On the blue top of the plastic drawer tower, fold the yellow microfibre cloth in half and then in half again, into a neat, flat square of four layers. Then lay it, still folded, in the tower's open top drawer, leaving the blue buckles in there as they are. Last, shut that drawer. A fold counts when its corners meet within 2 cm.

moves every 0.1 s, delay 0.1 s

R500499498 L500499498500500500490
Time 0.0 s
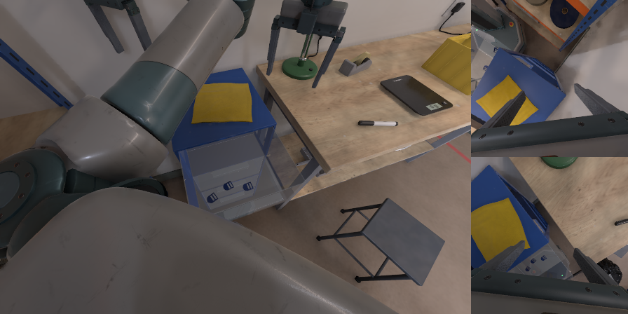C559 R538574360500600500589500455128e596513298 L417569383500600500410500545128e492528354

L494490499501501501500e498487498
L484478501503501502484e494468495
L470461501505502505500e487445490
L458447500507503507489e480440489
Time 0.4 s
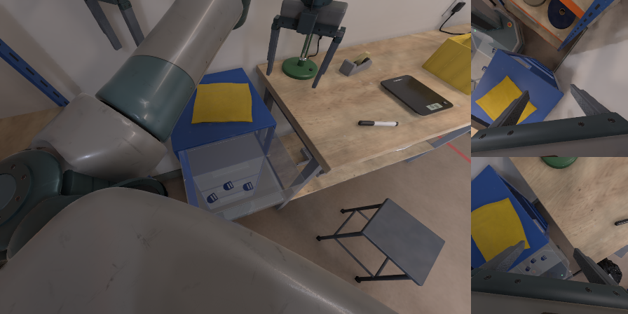C560 R538574360500600500589500455128e596513298 L414565383499600502411498545107e491523353

L450438497507504511500e477449491
L447434495506504515490
L446432494504504521500
L448430494503504526489
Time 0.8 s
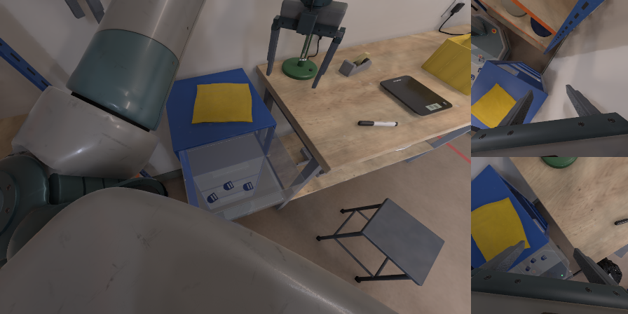C559 R538574360500600500589500455128e596513298 L394541383482598510415480549086e482502350

L452426494501503532500
L458423494500503535490
L464420495498502537500
R501499499 L467418494496501538489e509515503
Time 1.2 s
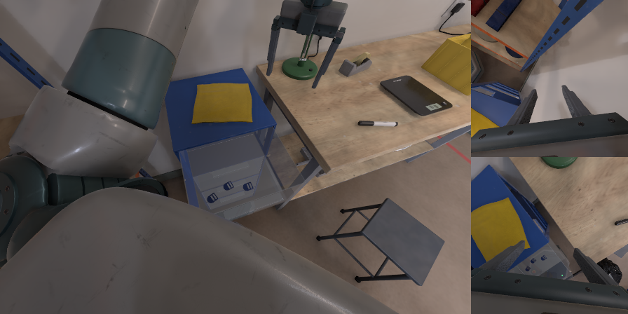C559 R538574360500600500589500455128e596513298 L380519382452587512429453552066e482501349

L471417494493500538500e507518505
L476415493492498538490
L483414494490496537500
L490415494489495537500
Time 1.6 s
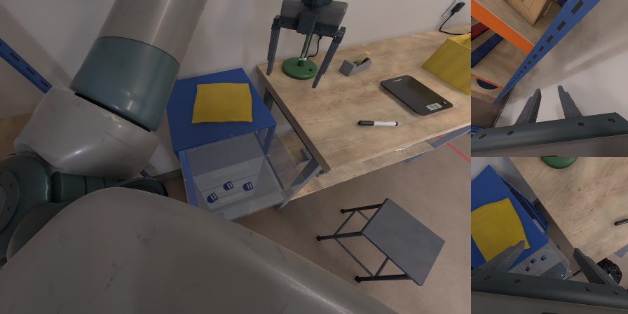C559 R538574361500600500589500455128e596513298 L370490380419558506454431556045e483505350

L497421495489494537500
L503429496488494537500
L510438497488494536500
L516446498487494536500
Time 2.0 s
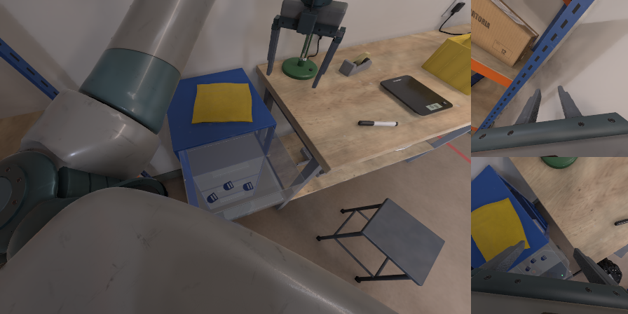C559 R538574361500600500589500455128e596513298 L368463378402519494482425564045e481514355

L522453498487494536500
L527458498487494536500
L533462499487495536500
L539464500486494536500
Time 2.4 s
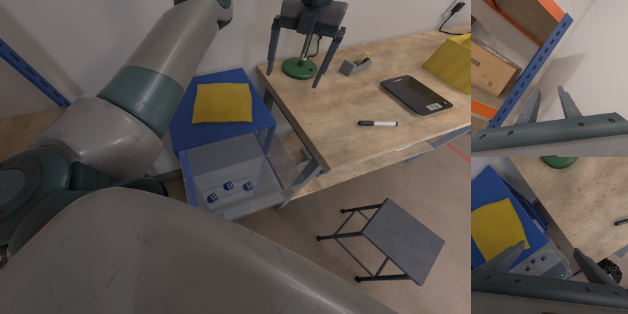C559 R538574360500600500589500455128e596513298 L376446378405471488510436576045e478536361

L544465501487494536500
L548466502487493535500
L551468502488493535500
L554470502488492535500
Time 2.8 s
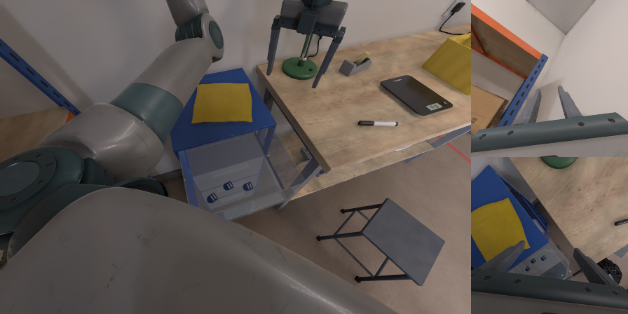C559 R538574360500600500589500455128e596513298 L392434379426434489526456586045e471554364

L556473502489492536500
L558476503489491536500
L560480504489491536500
L561484505489490536500
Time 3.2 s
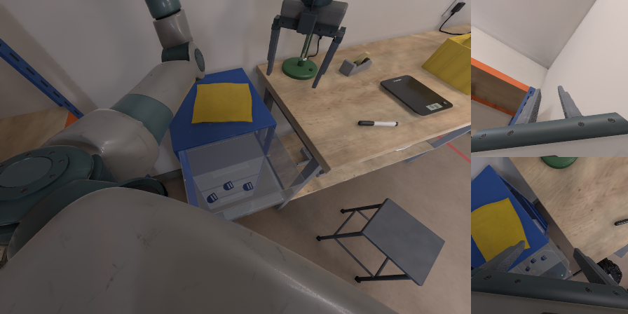C559 R538574360500600500589500455128e596513298 L409426380456411493531478593045e459565365

L563488505489490535500
L563492504489490535500
L563496504489490535500
L563500503489489536500
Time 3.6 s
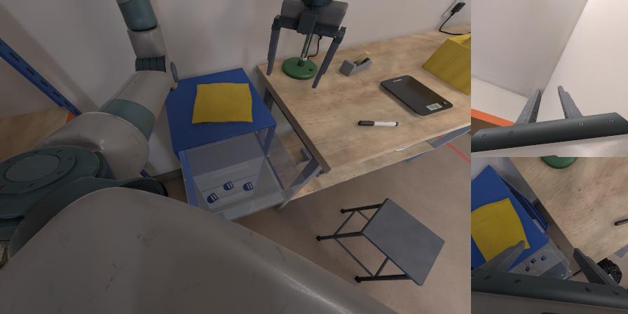C560 R538574360500600500589500455128e596513298 L430422383495400503523502597045e437572364

L561505503489489536500
L560509503489490535500
L557515502488490535500
L555522501487490535500
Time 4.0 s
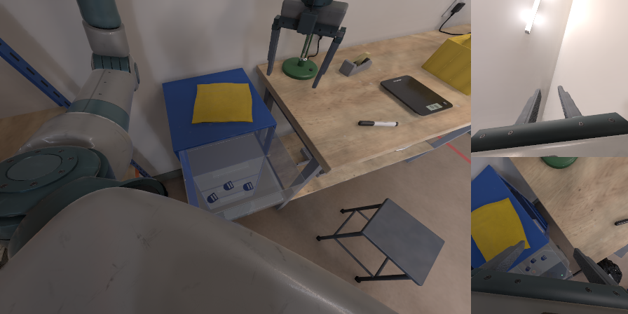C559 R538574360500600500589500455128e596513298 L451424385534408518506521598045e410567360

L553531499486490535500e424455465
L551541498485490535500
L548552496485490535500
L546564493486490535500
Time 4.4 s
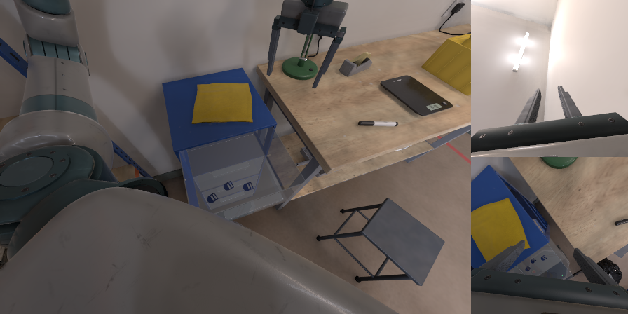C559 R538574360500600500589500455128e596513298 L469435385564433538482535592045e387554350

L543573490488491535500
L539580488491492535500
L534583487494494534500
R500499498500500500489 L529584487496496534500
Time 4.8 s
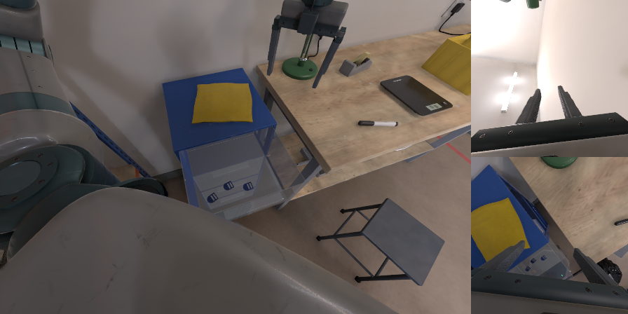C559 R538574361500600500589500455128e596513298 L484460383579468553458534584045e375545342

R497503492500501500500 L524585486496497534500
R493508483500502501476 L520586486496499534500
R489515474499504502500 L516586485496500535500
R485519467499507503485 L512586485495501536500e505494504
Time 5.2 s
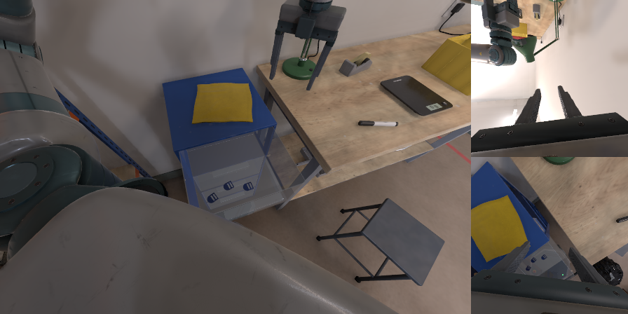C559 R537576357500600500589500454102e597514298 L492490379583503556444518581045e372543339

R481521463498510504500 L507585485495502537500e509492507
R478522461497513505484 L501582485495503538500
R475521462496515506500 L495580484494504538500
R473521463495517507485 L490578483493506537500
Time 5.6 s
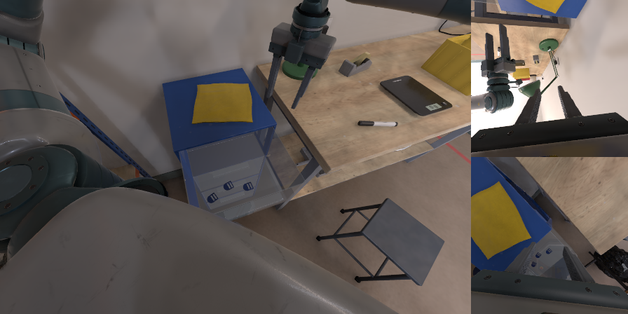C559 R529585344494600498581503441071e602518296 L493524374572545552444494582045e375541342

R469519467494519508500 L485576483492508537500
R464517472494521509487 L481574483492509536500
R460513484494523510500e493512507 L477573482490510535500
R458509499494524510500e487511510 L474572481489511534500
